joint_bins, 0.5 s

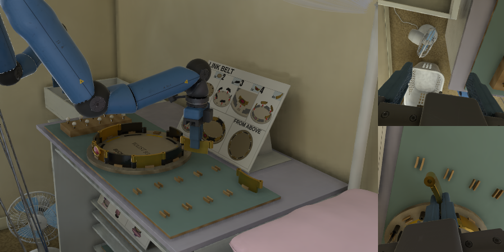R joints 6 23 82 0 -105 51, 567 -269 101, 0 0 -100, -84 -54 0, 7. L joints 37 12 101 0 -113 -37, 418 467 123, 0 0 -100, 0 -100 0, 94. Torso joints 698. Base. Camera -216 -1350 648, 54 77 -34, 82 -57 2

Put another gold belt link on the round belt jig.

117 133 120 129 130 64 0 128 128 128 128 128 128 255 128 128 128 128
